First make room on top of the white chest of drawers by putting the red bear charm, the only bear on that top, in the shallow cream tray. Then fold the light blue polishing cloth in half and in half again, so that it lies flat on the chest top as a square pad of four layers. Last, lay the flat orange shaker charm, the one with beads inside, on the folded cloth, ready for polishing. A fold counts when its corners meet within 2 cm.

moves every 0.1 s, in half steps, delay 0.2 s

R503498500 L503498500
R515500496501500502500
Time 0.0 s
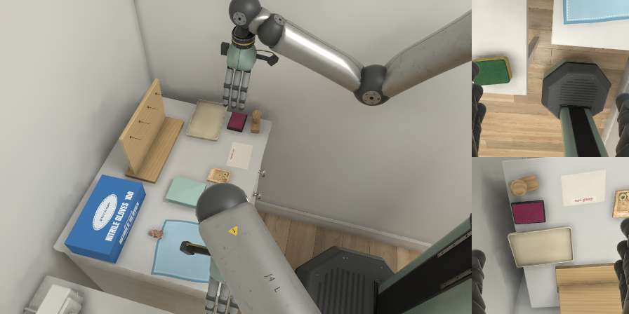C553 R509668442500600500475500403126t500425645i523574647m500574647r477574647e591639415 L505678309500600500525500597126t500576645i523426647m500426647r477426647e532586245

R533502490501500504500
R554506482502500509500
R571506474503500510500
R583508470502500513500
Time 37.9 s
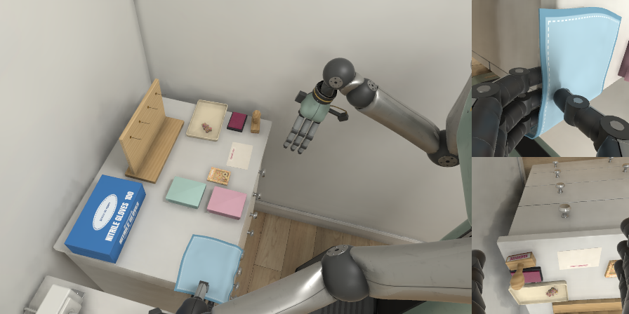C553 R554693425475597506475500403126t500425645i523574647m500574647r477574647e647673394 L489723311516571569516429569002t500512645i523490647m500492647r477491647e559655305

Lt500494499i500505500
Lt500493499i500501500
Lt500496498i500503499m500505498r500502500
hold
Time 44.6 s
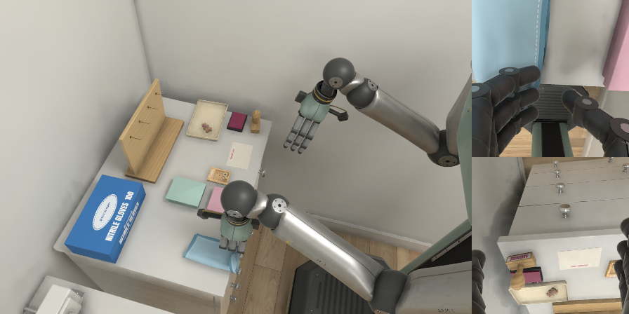C553 R554693426475597506475500403126t500425645i523574647m500574647r477574647e647673394 L509712346501600507523493597021t500520645i523482647m500482647r477482647e585669298

Lt500499500
Li500501500m500501500r500501500
hold
L502498499t500499500
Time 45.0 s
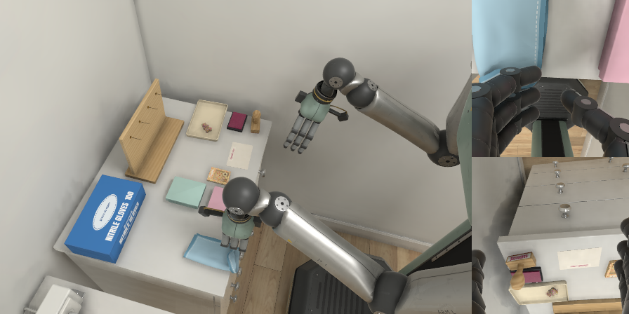C553 R554693425475597506475500403126t500425645i523574647m500574647r477574647e647673394 L510710346501600507523493597019t500520645i523482647m500482646r477482646e585669297

Li500501500m500501500r500501500
Lt500499500
L502498499498502501500i500499500r500500501
L502498496496510505500i500499500r500499500
L502498493496520511500t500501500m500498500
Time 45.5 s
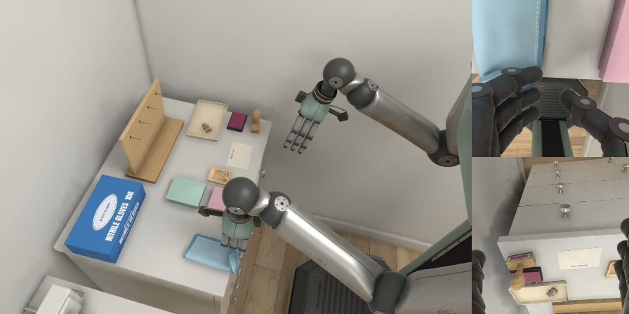C553 R554693425475597506475500403126t500425645i523574647m500574647r477574647e647673394 L510710346502600507523493597017t500518644i523484646m500484646r477484646e584669297

L506498491495528514500i500499500
L504498489494530515500t500502500i500498500m500497500r500498500
L504498489492532516500
L504500489492532516500t500502500i500498500r500498500
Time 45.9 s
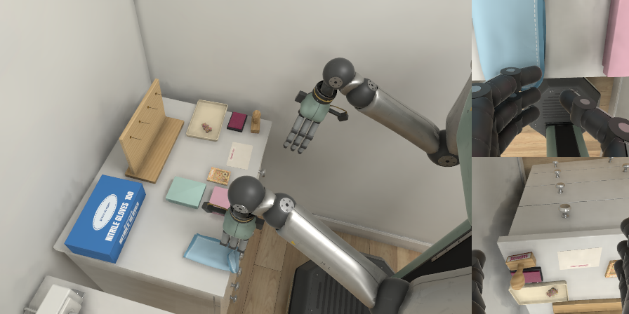C553 R554694426475597506475500403126t500425645i523574647m500574647r477574647e647673394 L510710345497600504534497594017t500518644i523483647m500483646r477483647e585670293

L504498489493532518500t500502500m500499500r500498500
L504498489493532518500t500502500i500498500m500498500r500498500
L506500488492532516500t500502500r500498500
L506500488492532516500t500502500i500498500m500498500r500498500
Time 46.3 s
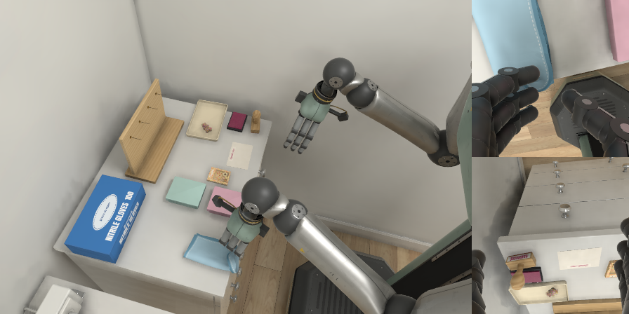C553 R554693425475597506475500403126t500425645i523574647m500574647r477574647e647673394 L510710343483599500558510581022t500520645i523481647m500481646r477481647e587671285

L504498489492532516500t500502500i500498500m500498500r500498500
L504498489494532515500t500502500
L506500488494532515500t500502500i500498500m500498500r500498500
L505500486493532518500t500502500
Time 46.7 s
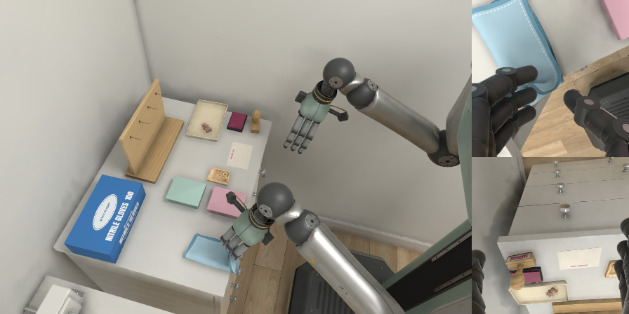C553 R554693425475597506475500403126t500425645i523574647m500574647r477574647e647673394 L511710341473596499572521566025t500522645i523479647m500479647r477479647e588671276

L505500486493532518500t500503500i500498500m500498500r500498500
L504500489492532516500
L504500489492532516500t500503500i500498500m500498500r500498500
L504500489492532516500
